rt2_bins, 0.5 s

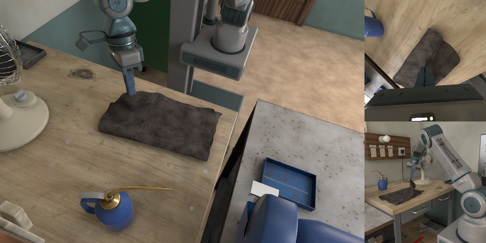R -101 -593 125, 20 -18 -96, -74 61 -27, 2. Camera 162 -979 590, -16 59 -79, 93 36 8

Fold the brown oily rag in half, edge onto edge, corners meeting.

0 99 165 92 108 100 122 255
